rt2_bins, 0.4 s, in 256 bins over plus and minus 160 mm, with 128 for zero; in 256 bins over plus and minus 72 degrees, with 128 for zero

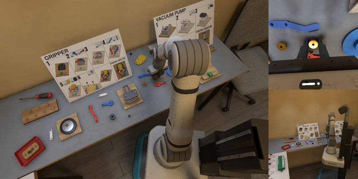R 161 -426 815, 1 0 -100, -81 -59 -1, 26. Base. Camera 196 114 1651, 10 -46 -88, -99 -14 -3

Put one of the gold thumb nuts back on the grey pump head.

0 128 128 133 128 128 128 221 128 128 128
